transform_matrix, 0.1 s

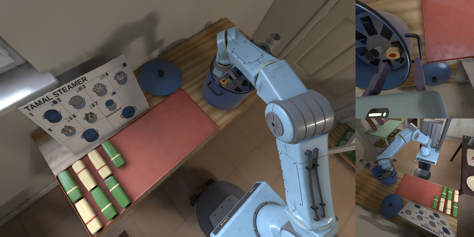R 628 -207 1050, -14 0 -99, -5 100 1, 55. Base. Camera 457 237 1655, 23 -30 -93, -65 -76 8
matrix: -0.989 -0.049 -0.142 0.628 -0.050 0.999 0.000 -0.207 0.142 0.007 -0.990 1.050; gripper: 0.055
base: 0.000 0.000 0.000

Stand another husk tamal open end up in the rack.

matrix: -0.967 -0.214 -0.141 0.623 -0.212 0.977 -0.028 -0.176 0.144 0.003 -0.990 1.058
